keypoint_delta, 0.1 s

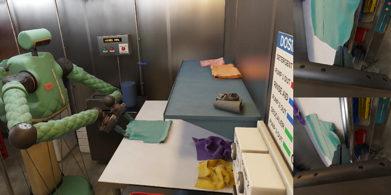R -206 726 1368, 76 64 -6, -64 76 5, 2. L -166 729 1563, 73 62 -28, -58 78 22, 2. Base. Camera 1646, -3 34 94, 100 8 0

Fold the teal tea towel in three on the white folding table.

R500498499497503501503496501 L500498500498503501503496499 B500500500
